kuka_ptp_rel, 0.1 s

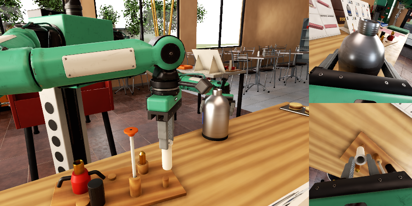R joints 75 53 -74 93 -99 94 -144, 625 -350 139, 0 0 -100, 3 -100 0, 31. L joints 51 22 -54 65 -50 59 -85, 700 -2 107, 1 -99 -15, -100 -1 0, 99. Torso joints 605. Camera 781 -760 370, -39 87 -29, 92 40 -4

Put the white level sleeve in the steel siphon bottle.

R: PTP_REL {A1 1.41, A2 -1.85, A3 0.37, A4 -0.24, A5 0.63, A6 1.60, A7 -0.09}
R: GRIP(27.2)
L: GRIP(89.1)
